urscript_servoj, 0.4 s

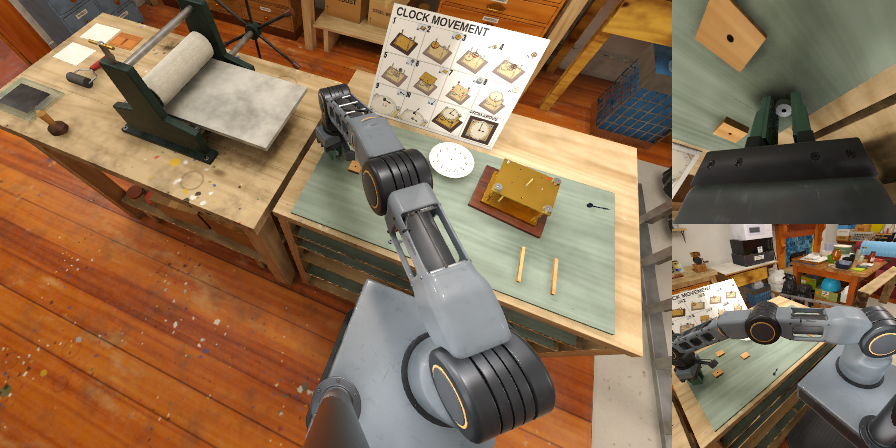R joints -42 78 35 0 67 -15, 536 423 28, 0 0 -100, -83 56 0, 19. Torso joints 522. Base. Camera -3 191 729, 40 17 -90, 39 -92 0
servoj([-0.7260, 1.3660, 0.6102, 0.0022, 1.1666, -0.2548])
rq_move(204)
set_torso([0.522])
set_base([0.000, 0.000, 0.0000])

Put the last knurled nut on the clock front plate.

servoj([-0.7256, 1.3169, 0.6375, 0.0022, 1.1891, -0.2552])
rq_move(254)
